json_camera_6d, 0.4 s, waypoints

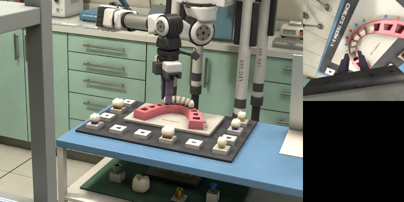R 47 -12 1564, -3 95 32, 33 31 -89, 27. Camera 554, 3 -95 -32
{"arm": {"position": [0.047, -0.012, 1.564], "rotation": [0.942, -0.081, 0.324, 0.333, 0.313, -0.889], "gripper": 0.027}}

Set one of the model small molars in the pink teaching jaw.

{"arm": {"position": [0.057, -0.032, 1.540], "rotation": [0.957, -0.066, 0.282, 0.288, 0.316, -0.904], "gripper": 0.040}}
